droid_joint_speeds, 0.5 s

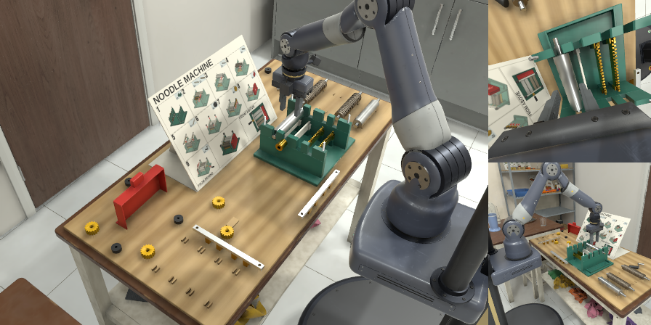R joints 26 44 81 0 55 70, 501 -213 902, 0 -1 -100, -100 10 0, 39. Torso joints 505. Base. Camera 46 876 1791, 35 -63 -69, -87 -50 1

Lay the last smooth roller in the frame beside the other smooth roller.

[0.37, -0.03, 0.02, 0.00, 0.01, -0.37, 0.49, 0.000, 0.000, 0.000, 0.000]
